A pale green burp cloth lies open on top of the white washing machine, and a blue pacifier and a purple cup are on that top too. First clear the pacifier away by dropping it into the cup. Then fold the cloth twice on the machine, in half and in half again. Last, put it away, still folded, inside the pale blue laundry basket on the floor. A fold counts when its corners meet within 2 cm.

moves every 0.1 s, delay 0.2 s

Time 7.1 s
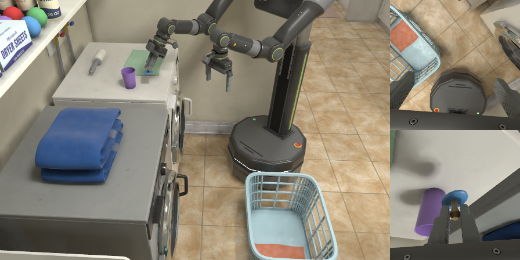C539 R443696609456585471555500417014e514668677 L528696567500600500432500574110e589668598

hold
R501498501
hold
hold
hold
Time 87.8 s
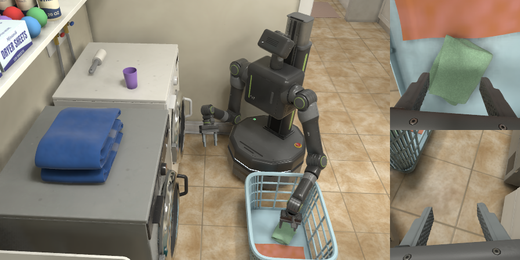C539 R525843628508579439406486469060e565842702 L634906533501600506403500524080e674830587

L507478523509500498500
L505486514506500499500
L503493507504500499500
L501498503
hold
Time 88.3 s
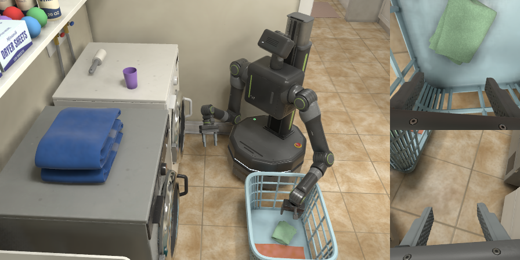C539 R525843628508579439406486469060e564842702 L638897544505598520403500524084e681828587

hold
hold
R500495500e500496500 L500494500e500496500
R500487500e500487500 L500486500e500488500
R500479501e499481500 L500478500e500481500
R500475501e497479499 L500474501e501478500
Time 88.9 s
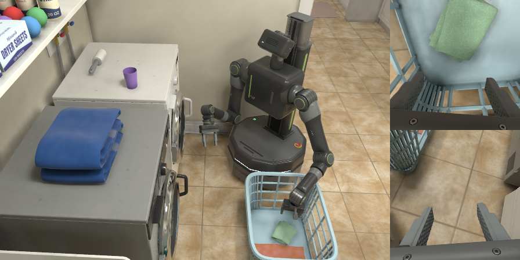C539 R525842628508579439406486469060e564840702 L638895544505598521403500524084e681825587

R500475501e497479499 L500474501e502478500
R500477500e499479499 L501477500e500479500
R500480500e501479500 L501481500e499480500
R501487501e504481502 L500487500e496483501
R501495501
